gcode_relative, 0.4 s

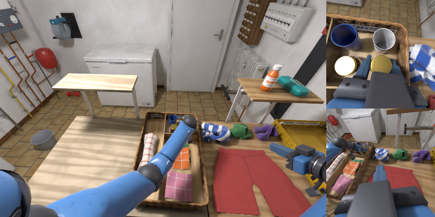R 512 -333 287, 75 43 -50, 50 -86 0, 0. L 743 3 63, 59 4 -80, 6 -100 0, 53. Base. Head 13 41. Camera 113 18 761, 73 16 -66, 22 -98 0

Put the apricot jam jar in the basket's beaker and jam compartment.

T1 G91 G1 X0.0 Y0.0 Z0.0 A0.0 B0.0 C0.0 S3.0
T2 G91 G1 X-0.9 Y0.1 Z-10.9 A0.0 B0.0 C0.0 S48.1
